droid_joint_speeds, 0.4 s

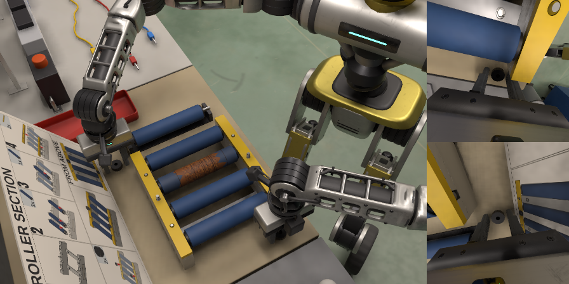R joints 96 61 -114 79 -84 72 -44, 480 -413 19, 0 0 -100, 87 -48 0, 38. L joints 77 14 -89 90 77 -88 -44, 428 4 19, 0 0 -100, -87 49 0, 38. Torso joints 404. Camera 803 134 842, -48 -37 -79, -55 83 -5

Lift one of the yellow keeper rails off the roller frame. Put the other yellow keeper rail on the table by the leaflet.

[0.23, 0.07, 0.09, 0.08, 0.02, 0.30, 0.01, 0.66, 0.18, 0.01, 0.16, 0.07, 0.17, -0.21, 0.04, 0.66, 0.000]
